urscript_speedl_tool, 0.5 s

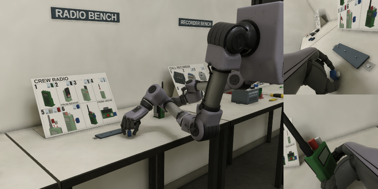R 106 386 1523, -70 50 -51, -59 -1 81, 54, tips 15 13 124, 24 82 125, 5 81 125, -12 43 55, -28 40 51. L -59 409 1187, -14 99 1, 87 12 47, 18, tips 15 -24 124, 22 -69 125, 5 -44 74, -11 -40 66, -27 -38 59. Base. Camera 1229, 0 19 98, 100 1 0

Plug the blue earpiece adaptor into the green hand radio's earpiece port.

speedl(in_tool([0.000, 0.000, 0.000, 0.00, 0.00, 0.00]), a=5) # right
rq_move(152) # right
set_thumb([0.000, 0.000, 0.000]) # right
set_index([0.000, -0.002, -0.002]) # right
set_middle([0.000, 0.000, 0.000]) # right
set_ring([0.000, 0.000, 0.000]) # right
set_little([0.000, 0.000, 0.000]) # right
speedl(in_tool([0.000, 0.000, 0.000, 0.00, 0.00, 0.00]), a=5) # left
rq_move(241) # left
set_thumb([0.000, -0.014, 0.000]) # left
set_index([-0.003, 0.017, 0.000]) # left
set_middle([0.000, 0.000, 0.000]) # left
set_ring([0.000, 0.000, 0.000]) # left
set_little([0.000, 0.000, 0.000]) # left
set_base([0.000, 0.000, 0.000])
